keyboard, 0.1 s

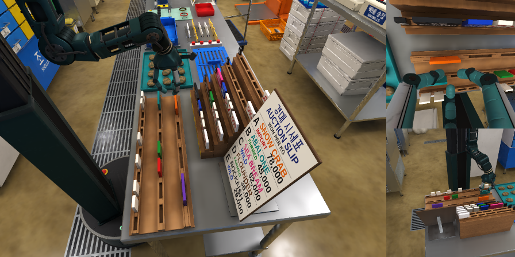R -98 488 634, 1 99 -17, -39 -15 -91, 29, tips 0 -23 153, 20 12 152, -20 11 152. Base. Camera 1411, -2 75 66, 100 3 0

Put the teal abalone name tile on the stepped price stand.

> a15 f7 w11 k1 x1
